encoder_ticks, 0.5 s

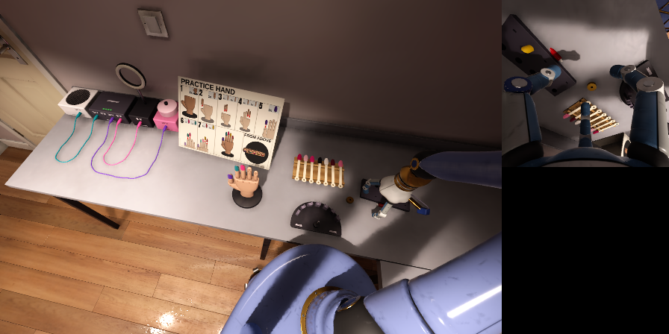R joints 29 43 32 114 -38 34 -99, 483 -20 100, 1 1 -100, -62 79 1, 83, tips 0 -50 147, 43 25 147, -43 25 147. Torso joints 597. Base. Head 33 59. Camera -3 188 825, 43 28 -86, 54 -84 0
2377,2536,2409,3343,1610,2430,916,83,0,-50,147,43,25,147,-43,25,147,597,0,0,2048,2424,2721

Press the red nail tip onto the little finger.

2424,2623,2391,3254,1567,2448,799,83,0,-50,147,43,25,147,-43,24,147,597,0,0,2048,2423,2721
